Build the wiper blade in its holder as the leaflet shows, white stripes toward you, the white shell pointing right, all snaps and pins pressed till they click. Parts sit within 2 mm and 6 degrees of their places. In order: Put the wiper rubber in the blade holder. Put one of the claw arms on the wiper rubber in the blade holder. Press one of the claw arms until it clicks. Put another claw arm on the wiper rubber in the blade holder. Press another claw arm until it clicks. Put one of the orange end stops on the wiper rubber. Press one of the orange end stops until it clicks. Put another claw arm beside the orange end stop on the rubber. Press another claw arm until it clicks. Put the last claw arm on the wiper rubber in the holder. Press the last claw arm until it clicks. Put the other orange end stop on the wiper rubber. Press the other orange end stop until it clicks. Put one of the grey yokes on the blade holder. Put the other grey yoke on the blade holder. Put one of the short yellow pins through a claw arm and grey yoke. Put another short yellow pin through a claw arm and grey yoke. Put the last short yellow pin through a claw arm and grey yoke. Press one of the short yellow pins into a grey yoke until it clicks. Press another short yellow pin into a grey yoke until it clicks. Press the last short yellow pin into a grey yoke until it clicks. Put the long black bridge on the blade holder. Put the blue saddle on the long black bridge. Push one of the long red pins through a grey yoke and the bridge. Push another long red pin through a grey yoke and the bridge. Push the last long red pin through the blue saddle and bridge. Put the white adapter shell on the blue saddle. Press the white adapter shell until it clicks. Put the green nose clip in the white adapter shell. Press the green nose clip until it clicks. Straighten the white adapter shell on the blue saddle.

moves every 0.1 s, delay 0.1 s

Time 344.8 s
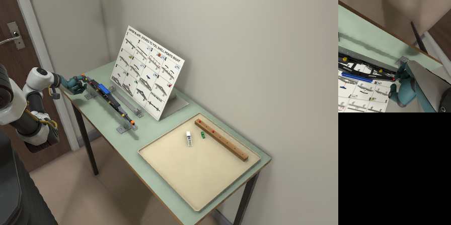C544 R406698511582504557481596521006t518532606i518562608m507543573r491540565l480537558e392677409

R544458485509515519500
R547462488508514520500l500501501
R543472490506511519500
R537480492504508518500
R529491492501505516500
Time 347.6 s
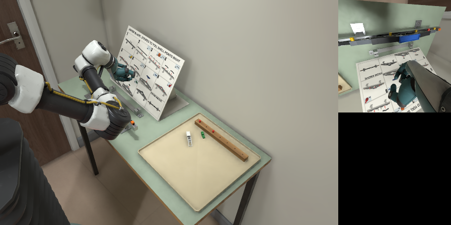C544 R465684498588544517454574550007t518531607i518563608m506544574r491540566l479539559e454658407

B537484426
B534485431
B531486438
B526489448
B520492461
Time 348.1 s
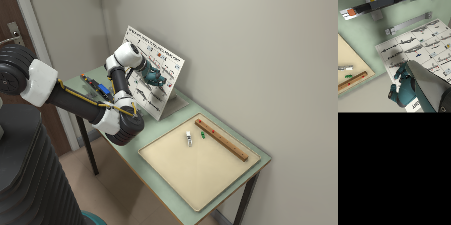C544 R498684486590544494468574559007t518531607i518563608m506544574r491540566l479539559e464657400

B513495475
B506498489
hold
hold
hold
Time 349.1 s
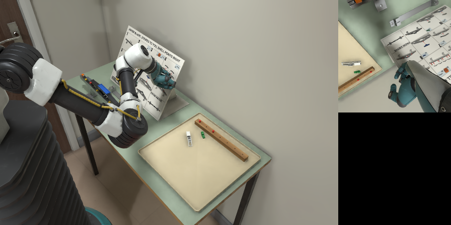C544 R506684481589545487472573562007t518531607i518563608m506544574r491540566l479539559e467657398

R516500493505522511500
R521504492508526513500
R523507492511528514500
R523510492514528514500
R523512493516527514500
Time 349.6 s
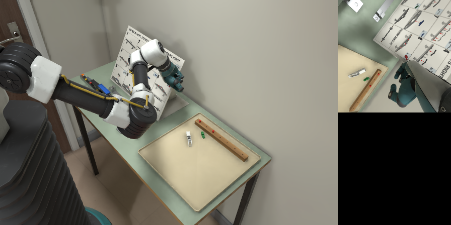C544 R514687477567563462487560579007t518531607i518563608m506544574r491540566l479539559e474648400

R523515493518525514500
R523517493520523515500
R523520494522521515500
R523522495523520515500
R522525495523519515500
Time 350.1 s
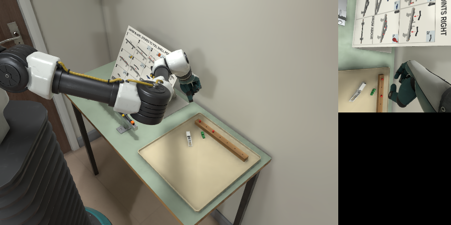C544 R525698474533588466511532594007t518531607i518563608m506544574r491540566l479539559e485627393

R521526495523518516500
R519528495523517515500
R516527496520515513500
R511521497514511509500
R505513499509506506500
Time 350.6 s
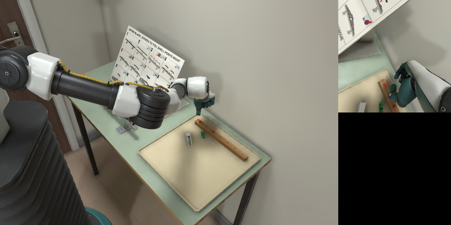C544 R534712473503600495534504594007t518531607i518563608m506544574r491540566l479539559e485628390

R501505500
hold
hold
hold
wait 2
R497497499
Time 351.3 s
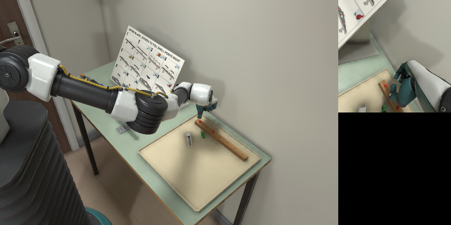C544 R535714473500600500537500593007t518531607i518563608m506544574r491540566l479539559e483633390

hold
hold
hold
R498502499t500499500i500501500
R498507499
R498515499500501500500
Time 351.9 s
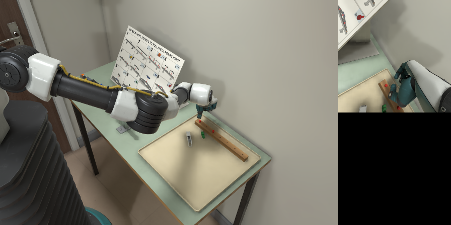C544 R535714473500600500537500593007t518531607i518563608m506544574r491540566l479539559e483633390

R498520499
R497521499
R497517500
R497512500500500499500
R498507500
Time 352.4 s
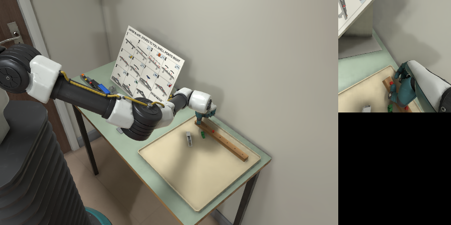C544 R534723472499600500538500593008t518530607i518563608m506544574r491540566l479539559e478643393

R498503499
hold
hold
hold
R498497500t500505500i500495500
hold
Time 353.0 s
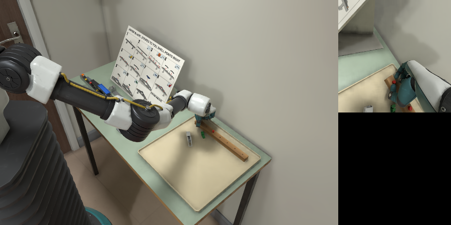C544 R534726472500600500538500593008t518530607i518563608m506544574r491540566l479539559e476645395

Ri500495500
Rt500502500i501495500
Ri501495500
Rt500497500i501495500
Rt500499499i500499499
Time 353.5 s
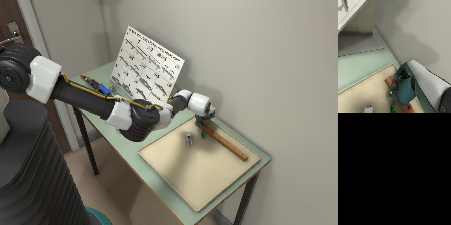C544 R534726472500600500538500593000t518535607i519556608m506544574r491540566l479539559e476645394

Rt500503498i500498498m500500498r499501498l500501498
R498498500t500505497m500500497r500500497l500500497
Rt501505497i501497498m500500497r500500497l501500497
R498497500i501496498m500500497r500500497l501501497
Rt501506498i501494497m500500497r500500497l501501498
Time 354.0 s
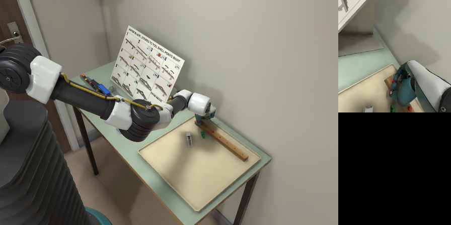C544 R534726473500600500538500593000t518535605i519555607m506544571r490540562l479539556e476645395

Rm500500497r500500497l500500498
Rm500500497r500500497l500500498
Rm500500497l500500498
Rm501500497r500501498l500501498
Rl501499501
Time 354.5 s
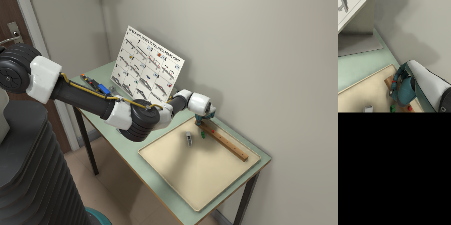C544 R534726473500600500538500593000t518536606i519555608m506544566r490540558l479540553e476645394

Rl501499501
hold
Rl501499501
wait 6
R498496500
R498494500
R498488500
R498483500499500500500
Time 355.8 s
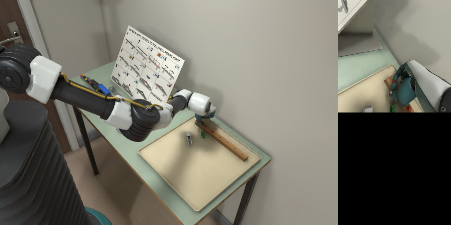C544 R534725473500600500538500593000t518536606i519555608m507544564r491541558l480538554e477645394

R498476500498500499500
R496472500497500498500
R490466501492498495500
R483463503486495492500
R475460505480491487500
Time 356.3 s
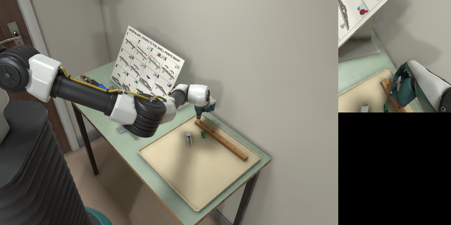C544 R533715473503600495537503593000t518536606i519555608m507544564r491541558l480538554e482634390

R469461505477488484500
R464463504475485483500
R461465502476482483500
R456468501478479484500
R451471499480476484500
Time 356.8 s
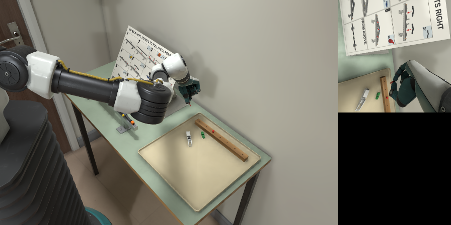C544 R520697474532588464521530593000t518536606i519555608m507544564r491541558l480538554e485626392

R446475498483474485500
R442479496487471485500
R440486495492469485500
R440492493496469486500
R443498493500471487500
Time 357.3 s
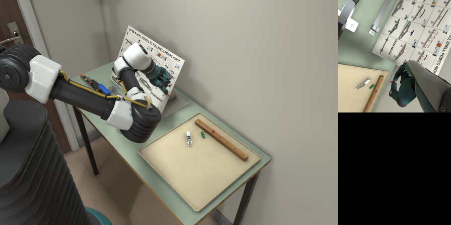C544 R496685473570565469492550586000t518536606i519554607m507544564r491541558l480538554e477645390

R447502493502472487500
R451506493505474487500
R455508493506476487500
R458511494508478488500
R460513494509479488500
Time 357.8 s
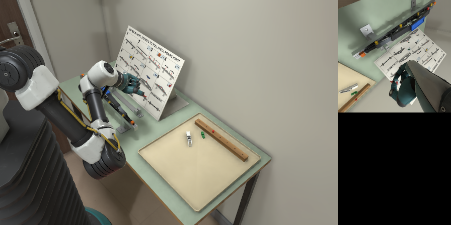C544 R472685471588547508466550579000t518536606i519553607m507544564r491541558l480538554e448670376

R463514495510480487500
R465515495511481487500
R467517496511483488500
R469517496511484489500
R472517497510487490500
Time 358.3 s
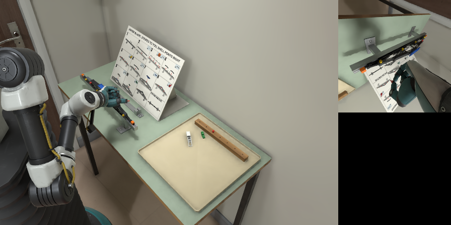C544 R457690469588527539453547575000t518536606i520553606m507544564r491541558l480538554e416674356

R475516499509489493500
R478516500508492496500
R481515501507494498500
R483514502507495499500
R485513503506495500500
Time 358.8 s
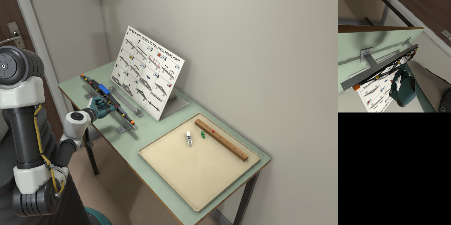C544 R444697468582508557446542573000t518536606i520553606m507544564r491541558l480538554e414669348

R488514504506495500500
R492514506506496500500
R496511506505497500500
R498506506503498500500
R499502504
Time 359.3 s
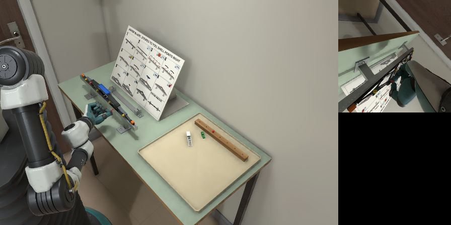C544 R438704470578500563441535573000t518535607i520553606m507544564r491541558l480538554e423668350

hold
hold
hold
hold
hold
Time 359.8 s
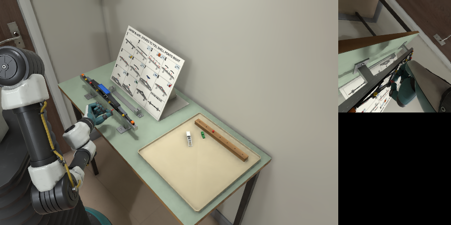C544 R438705471577500564440534573000t518535607i520553606m507544564r491541558l480538554e424669350

R500500502
R500500503
R500500503
hold
hold
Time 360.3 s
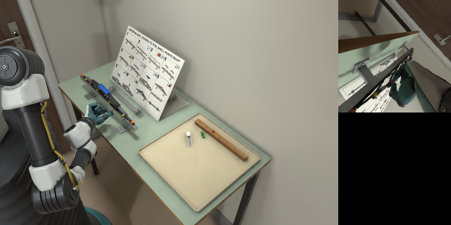C544 R439705471577500564440534573000t518535607i520553606m507544564r491541558l480538554e424669351

hold
R497499498500500499500
R495499493500500498500
R492498482498500495500
R490497471496501491500
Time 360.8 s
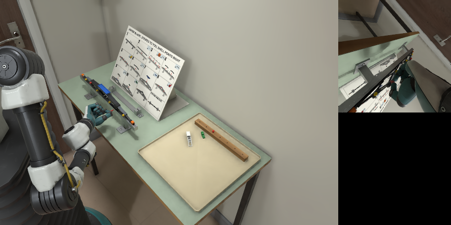C544 R438705469577499564441535573000t518535607i519553606m507544564r491541558l480538554e424668350

R492495462495501488500
R495495460494502486500
R498495469495501488500
R500497481497501491500
R500498492
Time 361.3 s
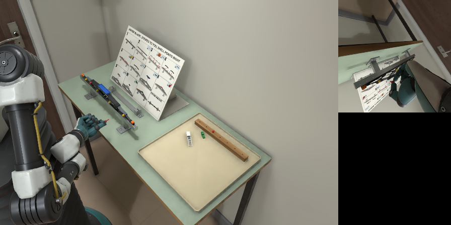C544 R435703453577489563450551570000t518535607i519554607m507544564r491541558l480538554e419660338

hold
hold
hold
B503502497
B512506491
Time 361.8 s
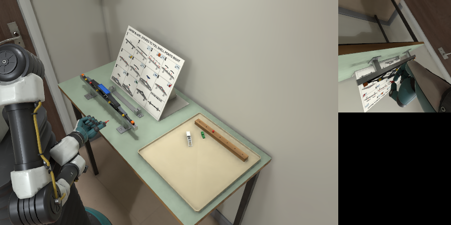C544 R435703451577488563452553570000t518535607i519554607m507544564r491541558l480538554e419658337

B525512483
B536517475
B543520469
B545521468
B544520470
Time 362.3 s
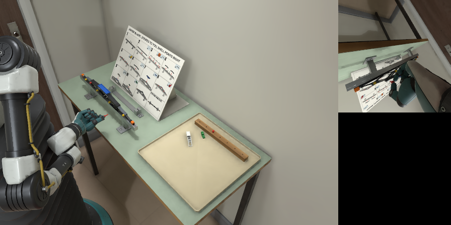C544 R432703462582488556458553574000t518535607i519554607m507544564r491541558l480538554e408659347

B536516475
B524511483
R502498496500500500500 B511505491
R500498496
hold
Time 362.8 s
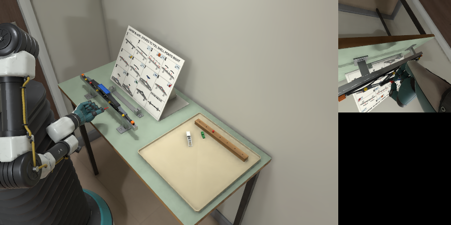C544 R431703471586488550463553576000t518535607i519554607m507544564r491541558l480538554e399658359

hold
hold
R498499505
hold
hold
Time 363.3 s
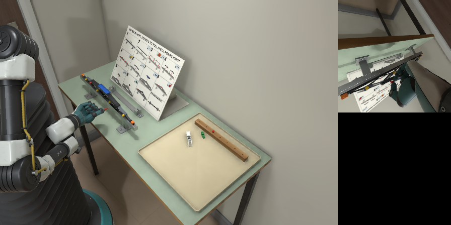C544 R431703471585488550463553576000t518535607i519554607m507544564r491541558l480538554e398659359

hold
R502500500499500498500
R505501502498501496500
R510503504496501494500
R513504504495502493500
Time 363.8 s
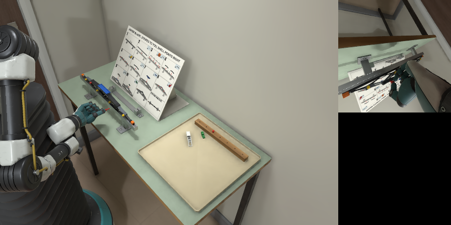C544 R433704470585486550465555575000t518535607i519554607m507544564r491541558l480538554e399659360

R512503504495501494500
R508502503497501496500
R504500502
hold
hold
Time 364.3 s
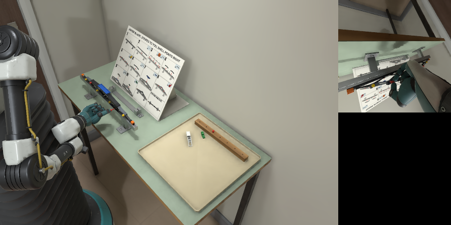C544 R438705471585482550470562573000t518535607i519554607m507544564r491541558l480538554e402661362

hold
R500499503501502498500
R501499504503504496500
R501499505504505495500
R501498505504505495500
R501498505
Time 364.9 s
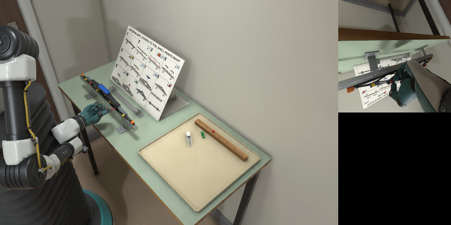C544 R438705472586476545477560577000t518535607i519554607m507544564r491541558l480538554e400663364

R501498504
hold
R500499502
hold
hold
hold
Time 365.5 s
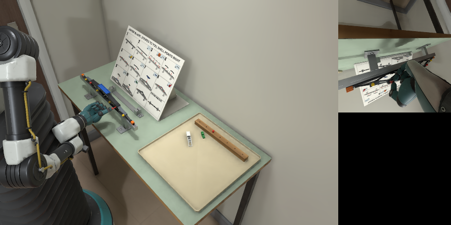C544 R439704473587474543479559578000t518535607i519554607m507544564r491541558l480538554e399665366

R499499502501499498500
R498499502502499497500
hold
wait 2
R500500502
R500500503501500499500
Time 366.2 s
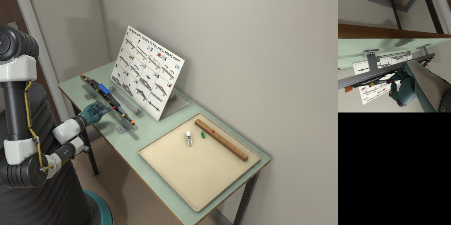C544 R439704474585471543480558579000t518535607i519554607m507544564r491541558l480538554e399665366

R500499504
R500498503
R500498503
hold
R502499503
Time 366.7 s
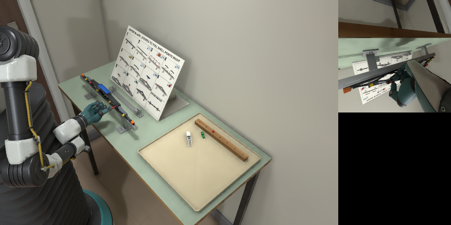C544 R439704475585470543481558579000t518535607i519554607m507544564r491541558l480538554e400666367

R503499504
R504499505
R503499504
R503499504
R502498504
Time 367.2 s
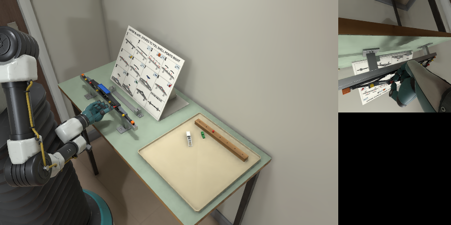C544 R441704476585470543481558579000t518535607i519554607m507544564r491541558l480538554e401666368

hold
R500499502
hold
hold
hold
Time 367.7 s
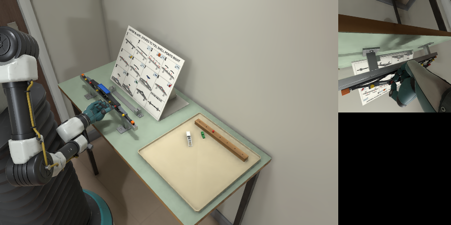C544 R441704477585470543481558579000t518535607i519554607m507544564r491541558l480538554e402667369

R500499502
R502498503
R503498504
R503499505l499500500
R504499505
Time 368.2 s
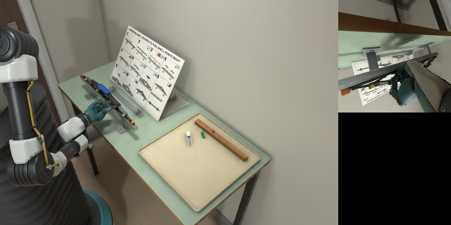C544 R442704477585470543481558579000t518539604i520551605m507544564r491541557l480538554e402667369

R504498505
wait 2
R502498503t500502500i500499500
R501498503t500501500
R500499502500500500500t500499500i500501500
R498499500t500496501i500503500
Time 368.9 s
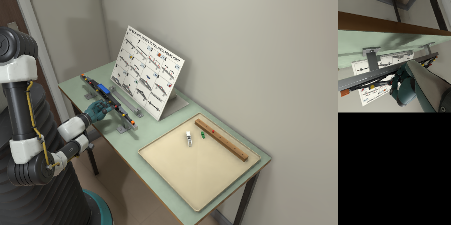C544 R442704477585470543481558579000t518539603i520550604m507544564r491541557l479538554e403667370

R496498498t500495502i499506501
R493498495t500492503i499508502m500499504r500499502l500500503
R489495490499500501500t500496502i499508503m499500506r500499506
R486491486497500502500i499505502m499500506
R490483484495501504500i499503501m500500505l500500502
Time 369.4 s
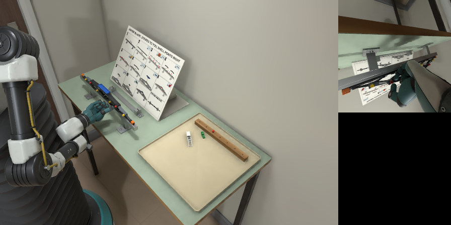C544 R440704475585471543480558579005t518531606i519559606m507543568r491540560l479538556e401666368

R498476484494502506500t499500500m500500504r500500502
R509472488495505509500r500500502
R519472493498509511500l500501501
R527474498503516514500r499500502
R532477499507521516500
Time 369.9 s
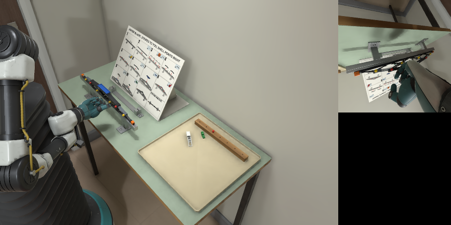C544 R442694468591485539477561576006t517532606i518562607m506543574r491540565l478538558e397659360

R538479500510525518500l501500501
R542482500511527517500
R545486501513529516500
R547490501514530515500
R549493501515531513500
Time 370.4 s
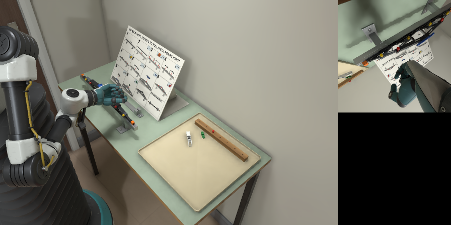C544 R461686466600509501496543590006t517532606i518562607m506543574r490540566l479539560e403666369

R551495500516531511500
R552498499518531510500
R553500499519531509500
R552503498520530508500
R552505498521529508500
